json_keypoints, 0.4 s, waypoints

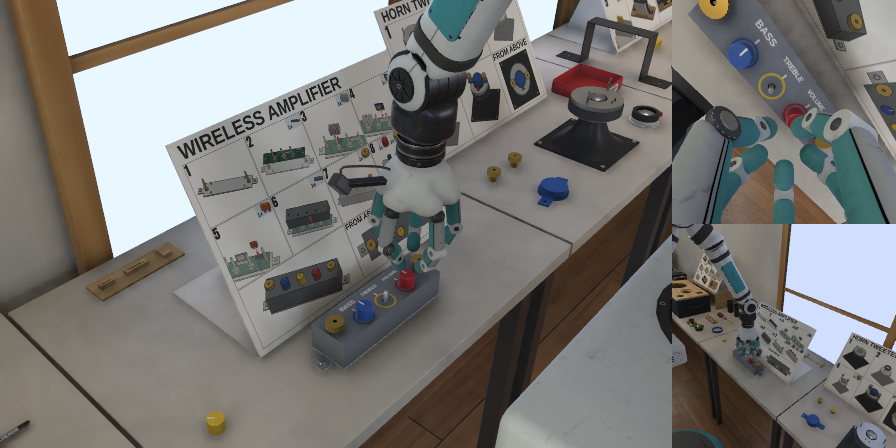R 459 -78 914, 1 0 -100, -4 -100 0, 30, tips 0 -23 146, 22 -7 147, 13 18 147, -14 19 147, -22 -7 146. Base. Camera 14 549 1505, 55 -60 -58, -73 -68 0
{"arm": {"points": [458.5, -77.5, 1033.5, 460.3, -53.1, 913.4, 458.3, -102.9, 913.7], "thumb": [0.0, -23.0, 146.1], "index": [22.0, -6.8, 146.7], "middle": [13.2, 18.4, 146.6], "ring": [-13.5, 18.8, 146.5], "little": [-21.7, -7.2, 146.2]}, "base": [0.0, 0.0, 0.000]}

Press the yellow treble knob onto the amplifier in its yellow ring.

{"arm": {"points": [458.6, -77.5, 1033.4, 460.4, -46.6, 913.3, 457.8, -109.2, 913.5], "thumb": [0.0, -33.0, 150.1], "index": [35.0, -11.9, 150.7], "middle": [19.2, 26.4, 149.6], "ring": [-19.5, 26.8, 149.5], "little": [-34.7, -11.2, 150.2]}, "base": [0.5, 0.0, 0.000]}
